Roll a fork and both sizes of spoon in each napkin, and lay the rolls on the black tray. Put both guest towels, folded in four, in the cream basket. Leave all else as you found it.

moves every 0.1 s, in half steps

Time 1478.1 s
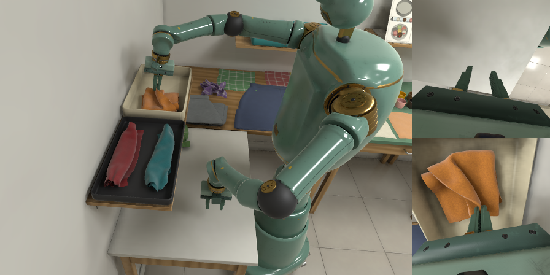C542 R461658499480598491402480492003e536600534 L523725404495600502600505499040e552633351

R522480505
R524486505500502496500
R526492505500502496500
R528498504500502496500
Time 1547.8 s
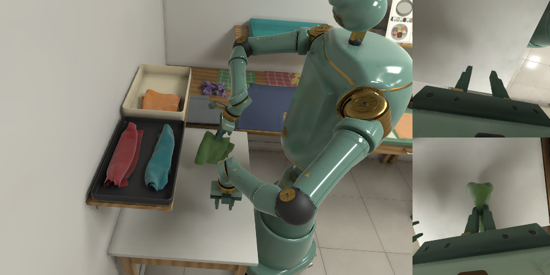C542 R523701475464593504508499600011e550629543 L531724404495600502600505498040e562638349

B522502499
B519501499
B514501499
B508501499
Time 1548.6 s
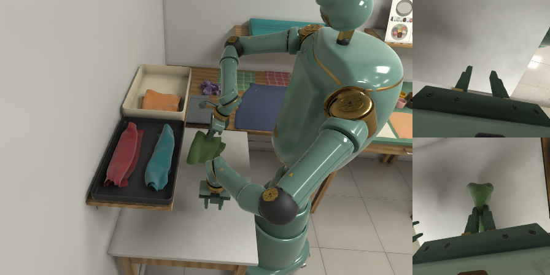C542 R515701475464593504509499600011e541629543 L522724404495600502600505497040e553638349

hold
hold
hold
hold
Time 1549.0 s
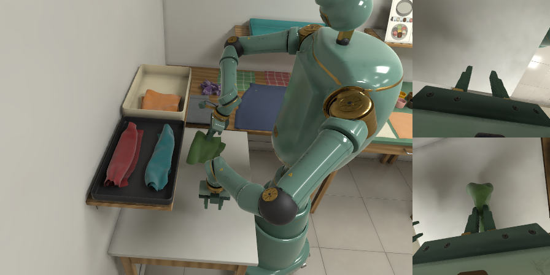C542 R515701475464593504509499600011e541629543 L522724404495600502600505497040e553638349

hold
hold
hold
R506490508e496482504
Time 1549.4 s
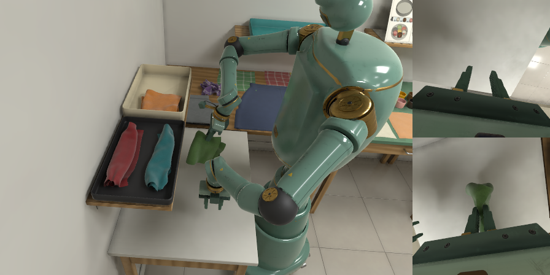C542 R515701475464593504509499600011e541629543 L522724404495600502600505497040e553638349

R513480517e495466514
R524466529e502462530
R532454538e509462542
R535446544
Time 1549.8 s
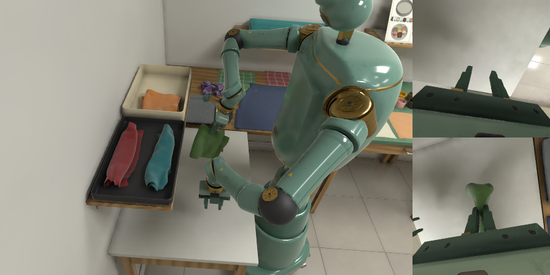C542 R519694480464593504509499600011e542622548 L522724404495600502600505497040e553637349

R531446544502498500500
R521442547
R515436553502500498500
R510430558
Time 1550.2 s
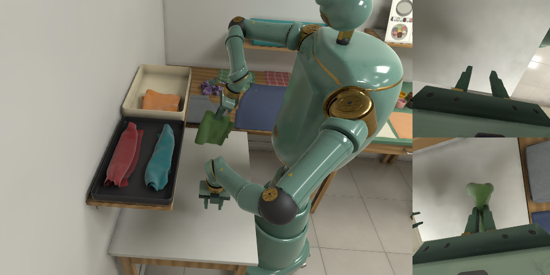C542 R524684489464593504508499600011e546613560 L522724404495600502600505497040e553638349

R508428558
R503428556
R501426556
R501426556
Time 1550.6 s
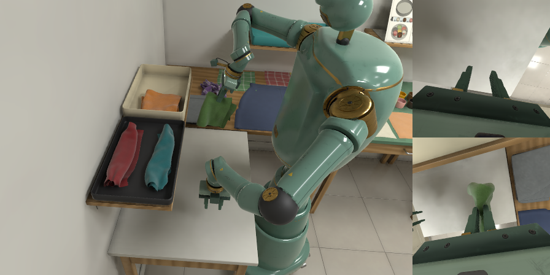C542 R525669501464593504508498600011e555603572 L522724404495600502600505497040e553638349

R501426554
R501430550
R501432550
R499432552
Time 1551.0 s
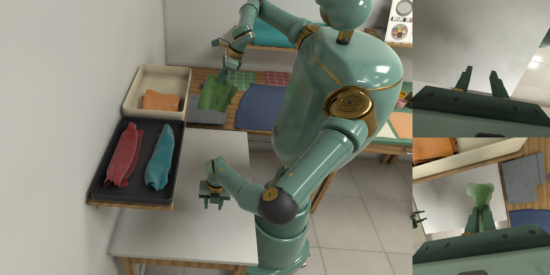C542 R525652513464593504508498600011e567596581 L522724404495600502600505497040e553638349

R499432554
R496434558
R490436563
R486438565
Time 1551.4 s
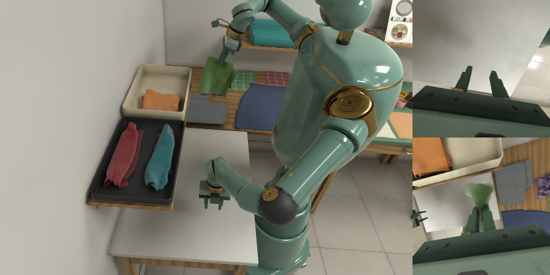C542 R524639524464593504508498600011e578593588 L522724404495600502600505497040e553638349

R486440567
R484440567
R482442565
R476450564
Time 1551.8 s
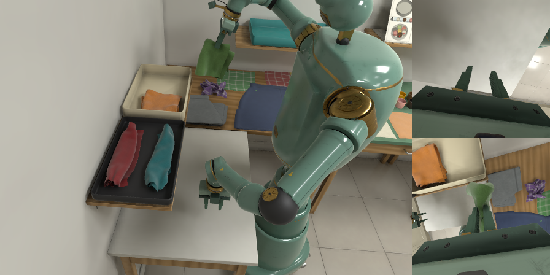C542 R520625540464593504508499600011e586592591 L522724404495600502600505497040e553638349

R468462560
R453482549
R440498540
R432502538
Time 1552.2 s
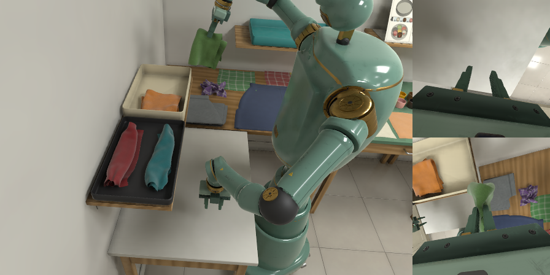C542 R511620551465594504508499600011e585591590 L522724404495600502600505497040e553638349

R430500538
R430500538
R430500536
R432504526502500502500
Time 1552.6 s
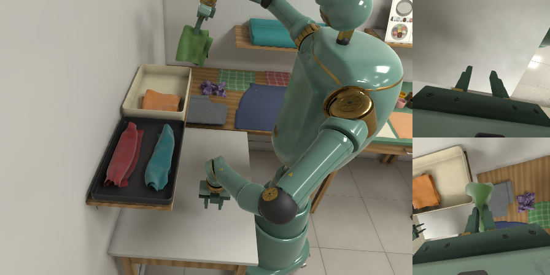C542 R498621558465594504508499600011e578589587 L522724404495600502600505497040e553638349

R435508516504500502500
R437514510506500502500
R438518506506500502500
R440520504506500502500
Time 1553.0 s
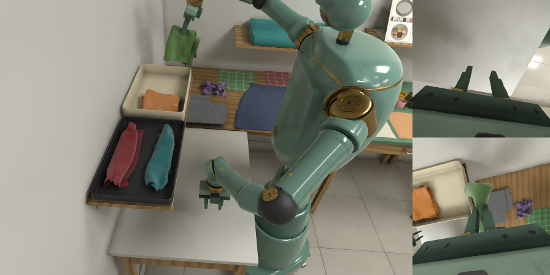C542 R482623562465593507507496600011e568589580 L522724404495600502600505497040e553638349

R442518504506502502500
R444520503508500501500
R452522501508500501500
R468526496510500501500
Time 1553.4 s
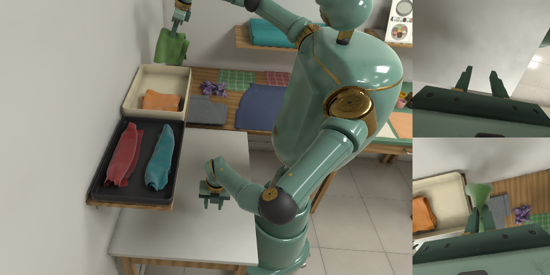C542 R471627563465593511508491599011e559589573 L522724404495600502600505497040e553638349

R485528491514500501500
R495528486516500501500
R501526484514500499500
R501524488512500499500
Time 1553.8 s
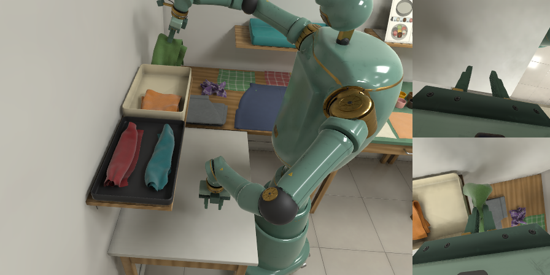C542 R469633560465591520508481598011e556591571 L522724404495600502600505497040e553638349

R500516494508500500500
hold
hold
R502498498500500500504
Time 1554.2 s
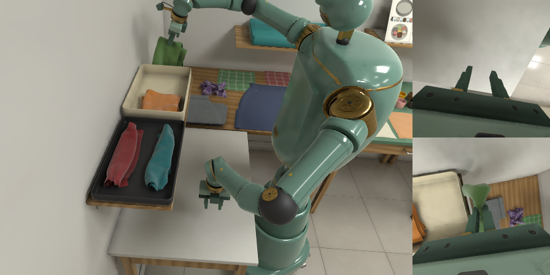C542 R469636560465591524508478597010e556591570 L522724404495600502600505497040e553638349

hold
hold
R500500500
hold
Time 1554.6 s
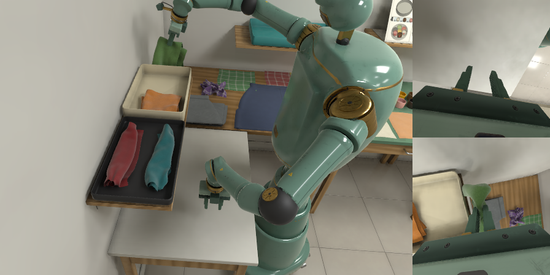C542 R469636559465591524508478597010e555591570 L522724404495600502600505497040e553638349

hold
hold
hold
hold
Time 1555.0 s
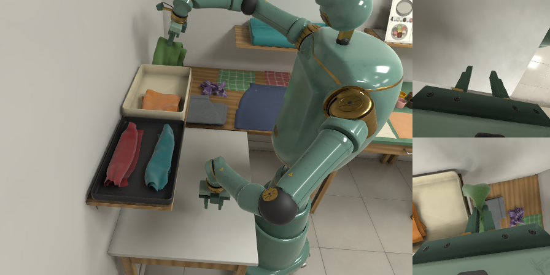C542 R469636559465591524508478597010e555592570 L522724404495600502600505497040e553638349

hold
hold
hold
hold
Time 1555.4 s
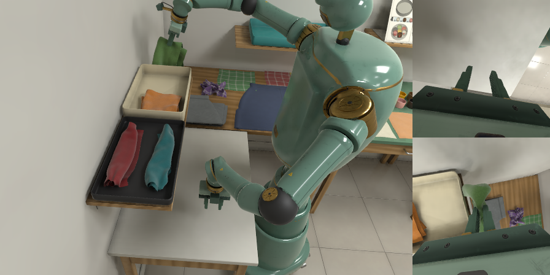C542 R469636560465591524508478597010e555592570 L522724404495600502600505497040e553638349

hold
hold
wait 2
R502498500502500500500
R500502498504500500500
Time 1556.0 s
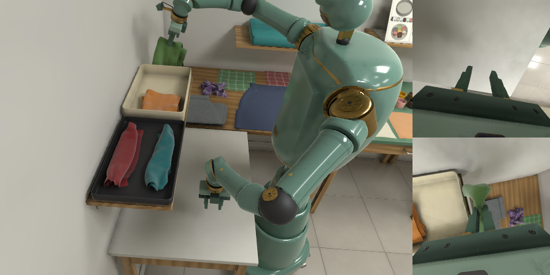C542 R469636560466591524508477597010e555591570 L522724404495600502600505497040e553638349

R500506494508500500500
R499512488514500497500
R497514482518502497500
R499518480520502497500
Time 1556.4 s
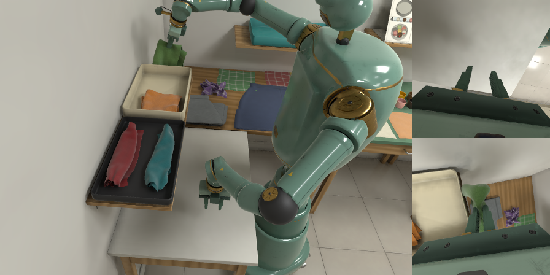C542 R468638557467589532508469595010e553591567 L522724404495600502600505497040e553638349

R501520480520500497500
R501518480520500497500
R499518482520502497500
R499518482520502497500
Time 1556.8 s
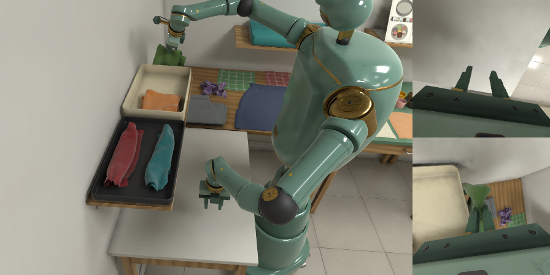C542 R468642553469585543508457590009e549591561 L522724404495600502600505497040e553638349

R499520482520500495500
R499518480520500497500
R499514478520500499500
R499512476518500499500
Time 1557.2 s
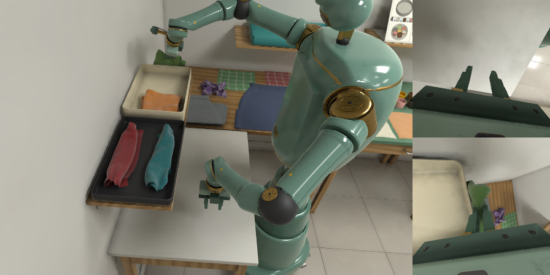C542 R467647549471577557507443582009e545592554 L522724404495600502600505497040e553638349

R499510476518500499500
R500512476518500499500
R500512474518500499500
R498510474514500499500
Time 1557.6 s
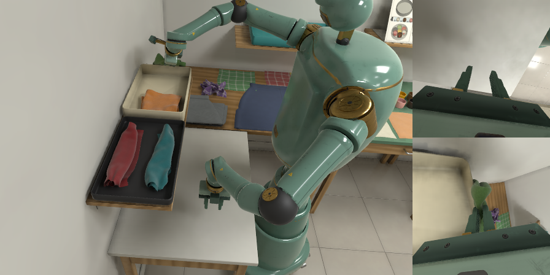C542 R467649544472570565507434574009e541592546 L522724404495600502600505497040e553638349

R498506472510500499500
R498506472506500500500
R498506470504500500500
R500508470
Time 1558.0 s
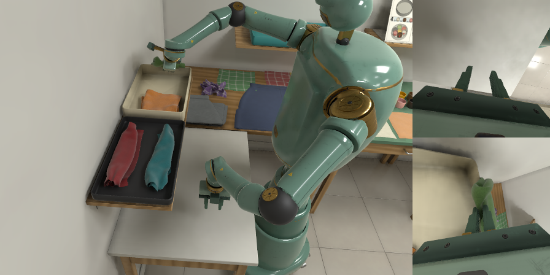C542 R466651537472566570506428570009e538594539 L522724404495600502600505497040e553638349

R502510470
R500508470
R498508472
R498508472
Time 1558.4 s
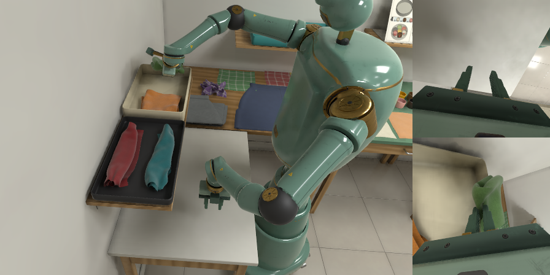C542 R466653532472566570506428569009e537595534 L522724404495600502600505497040e553638349

R498510474
R499512476
R501512478
R500510476498500500500
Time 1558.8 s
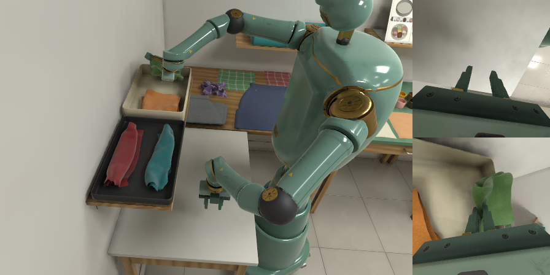C542 R466656526472566570506428569009e536597530 L522724404495600502600505497040e553638349

R501510478
R499510482
R499508488
hold
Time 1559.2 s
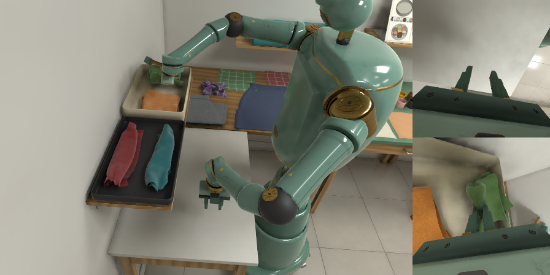C542 R466658522473566570506429570009e535599526 L522724404495600502600505497040e553638349

hold
hold
hold
hold
R502500496
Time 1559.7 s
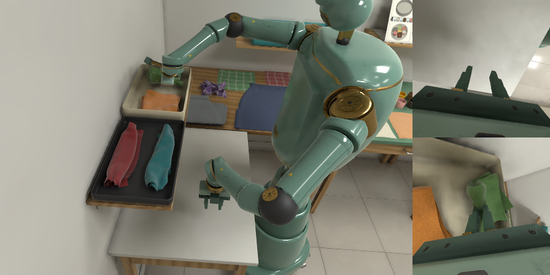C542 R466658522472566570506429570009e535599526 L522724404495600502600505497040e553638349

R501502492
R499504486498500500500
R499506482
R499506480
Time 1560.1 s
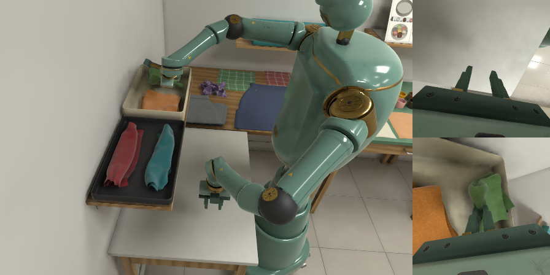C542 R465659519473567569506430571009e535600524 L522724404495600502600505497040e553638349

R499506482
R499506482498500500500
R499506482
R499506482496500500500
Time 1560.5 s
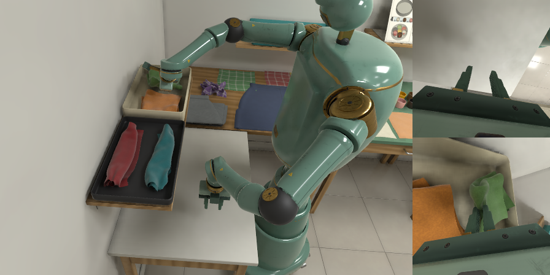C542 R465661515473568568506430572009e535602520 L522724404495600502600505497040e553638349

R501506484
R501504484496500500500
R501504484
R499504488496500500500
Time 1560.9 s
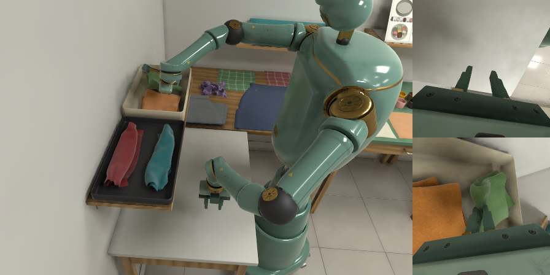C542 R465662512473569567507432573009e535603518 L522724404495600502600505497040e553638349

R500502492
hold
R502500500
hold
hold
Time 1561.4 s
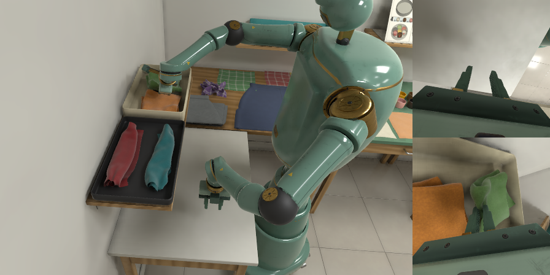C542 R465662511473570566507433574009e535603518 L522724404495600502600505497040e553638349

R502498500500500500519
R502498498
R500496498
R500496498
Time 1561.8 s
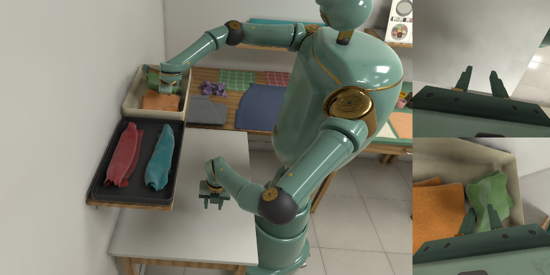C542 R465662510473570566507433574028e535603517 L522724404495600502600505497040e553638349

R500496498
hold
hold
R502498500
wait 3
R502496498
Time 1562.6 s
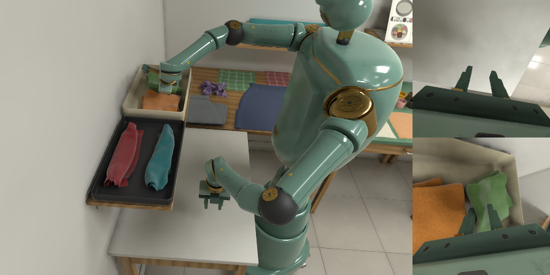C542 R465661510473570566507433574028e535603517 L522724404495600502600505497040e553638349

R504490494
R505486488
R507482484
R507480484
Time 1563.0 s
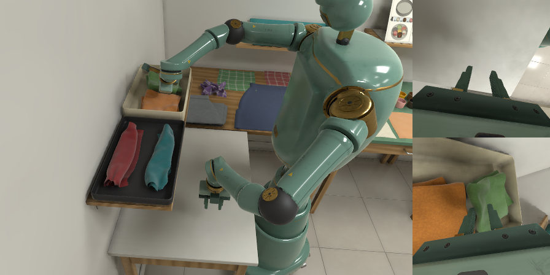C542 R465659508473570566507433574028e535601516 L522724404495600502600505497040e553638349

R507478484
R507478488496500500500
R508476494492500499500
R512474505482502497500
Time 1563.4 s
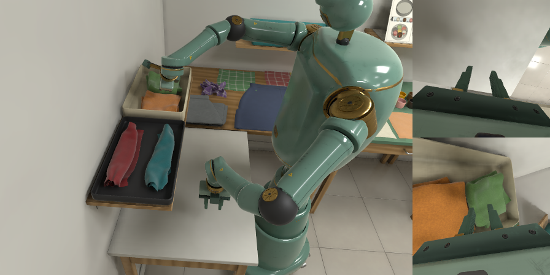C542 R467654505473572564507435576028e535598517 L522724404495600502600505497040e553638349

R515472515472502498500
R515468521468504498500
R515468521466504496500
R515470521464504494500
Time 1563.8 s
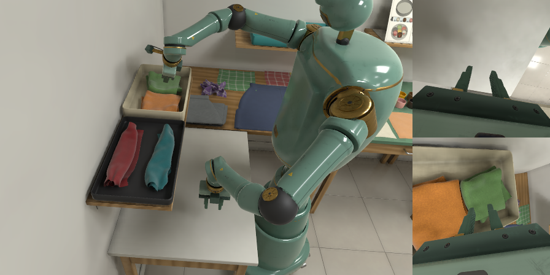C542 R470648509475585547507453588028e537592531 L522724404495600502600505497040e553638349

R517474523464502494500
R520482531464502494500
R522488539466502494500
R521492543466502494500
